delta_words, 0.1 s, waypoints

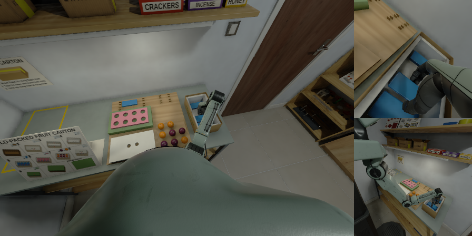R 198 758 502, 8 95 -30, -22 31 92, 63, tips 20 15 149, 31 97 150, 8 97 150, -13 48 80. Base. Head -12 57. Camera 812, 0 84 54, 100 0 0

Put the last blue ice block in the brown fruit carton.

R left 3 up 34 away 12 open 11t500494500i500505500m500505500r500500500 B500500500 E499500
